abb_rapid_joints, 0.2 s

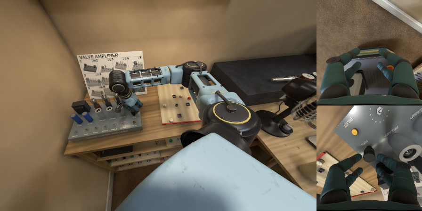R joints 74 52 -80 109 70 -98 39, 463 -240 924, 7 -20 -98, 96 29 1, 32, tips 19 -24 131, 19 25 131, -19 24 131, -19 -24 131. L joints -1 31 -87 42 -152 14 50, 51 316 418, -10 0 -99, 98 -17 -10, 40, tips 19 28 131, 19 -28 131, -19 -28 131, -19 27 131. Torso joints 702. Base. Head -47 50. Camera 104 -56 1398, 44 -47 -77, -73 -68 0
T_ROB_R: MoveAbsJ [74.2,51.7,-80.4,109.1,70.1,-97.9,38.8], vmax, fine, tool0;
T_ROB_R: g_MoveTo 32.5;
T_ROB_R: Set_thumb [18.8,-24.0,131.0];
T_ROB_R: Set_index [18.6,24.7,131.2];
T_ROB_R: Set_middle [-18.6,23.8,130.8];
T_ROB_R: Set_ring [-18.6,-23.7,130.9];
T_ROB_L: MoveAbsJ [-1.0,30.5,-86.8,42.4,-152.4,13.7,50.3], vmax, fine, tool0;
T_ROB_L: g_MoveTo 40.2;
T_ROB_L: Set_thumb [18.6,28.1,131.3];
T_ROB_L: Set_index [18.6,-28.3,131.3];
T_ROB_L: Set_middle [-18.6,-27.6,131.4];
T_ROB_L: Set_ring [-18.6,27.5,131.4];
Set_torso [701.8];
Set_base [0.0,0.0,0.0];
Set_head [-47.1,50.1];

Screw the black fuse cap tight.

T_ROB_R: MoveAbsJ [74.1,51.7,-80.4,109.0,70.1,-97.9,39.3], vmax, fine, tool0;
T_ROB_R: g_MoveTo 22.7;
T_ROB_R: Set_thumb [18.8,-19.0,131.0];
T_ROB_R: Set_index [18.6,19.7,131.2];
T_ROB_R: Set_middle [-18.6,19.8,130.9];
T_ROB_R: Set_ring [-18.6,-18.7,130.9];
T_ROB_L: g_MoveTo 40.1;
T_ROB_L: Set_thumb [18.6,28.2,131.3];
T_ROB_L: Set_index [18.6,-27.9,131.6];
T_ROB_L: Set_middle [-18.6,-28.1,131.6];
T_ROB_L: Set_ring [-18.6,28.0,131.7];
Set_base [-0.2,-0.1,0.0];
